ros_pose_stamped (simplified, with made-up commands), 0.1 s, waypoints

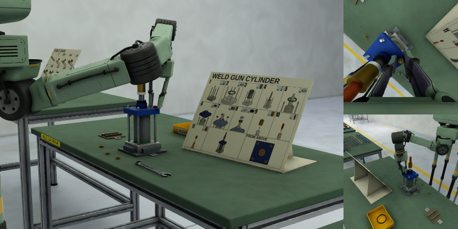R 701 39 172, -10 10 -99, 73 -67 -14, 19. Base. Camera -193 -1353 408, 56 81 -17, 82 -57 0
pose: {position: {x: 0.7008, y: 0.0391, z: 0.1725}, orientation: {x: -0.912, y: -0.403, z: 0.026, w: 0.066}}
gripper: {position: 0.0189}
base: {forward: 0.0000, left: 0.0000, turn_left: 0.000}

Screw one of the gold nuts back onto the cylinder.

pose: {position: {x: 0.6984, y: 0.0408, z: 0.1725}, orientation: {x: -0.772, y: -0.631, z: 0.007, w: 0.073}}
base: {forward: -0.0001, left: -0.0001, turn_left: 0.000}
